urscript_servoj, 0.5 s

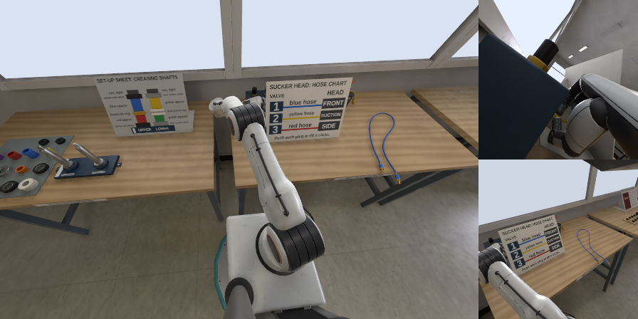R joints -16 63 62 -119 126 84, 735 -87 887, -3 -73 -69, -4 -68 73, 0, tips 26 51 155, 26 78 157, 10 65 89, -15 62 79, -32 60 72. Torso joints 463. Base. Camera 13 150 1518, 56 -5 -83, -10 -100 0
servoj([-0.2804, 1.1060, 1.0823, -2.0689, 2.2068, 1.4629])
rq_move(255)
set_thumb([0.026, 0.051, 0.155])
set_index([0.026, 0.078, 0.157])
set_middle([0.010, 0.065, 0.089])
set_ring([-0.015, 0.062, 0.079])
set_little([-0.032, 0.060, 0.072])
set_torso([0.463])
set_base([0.000, 0.000, 0.0000])

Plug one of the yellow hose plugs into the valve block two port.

servoj([-0.2607, 1.1271, 1.0416, -2.0684, 2.1907, 1.4486])
set_thumb([0.027, 0.059, 0.151])
set_index([0.027, 0.072, 0.153])
set_middle([0.010, 0.064, 0.088])
set_ring([-0.015, 0.062, 0.078])
set_little([-0.031, 0.059, 0.072])
set_base([0.000, 0.000, -0.0001])
